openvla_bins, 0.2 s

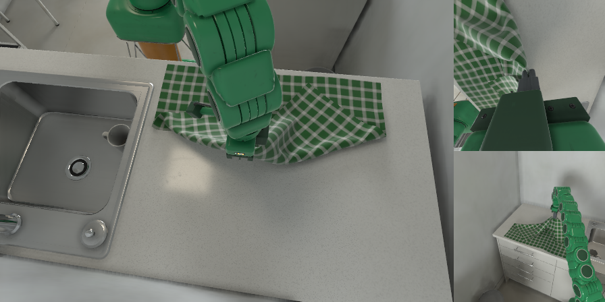R 34 0 557, 5 37 93, -14 92 -36, 3. Camera 1564, -5 -35 -93

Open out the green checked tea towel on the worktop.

126 158 144 126 129 128 7
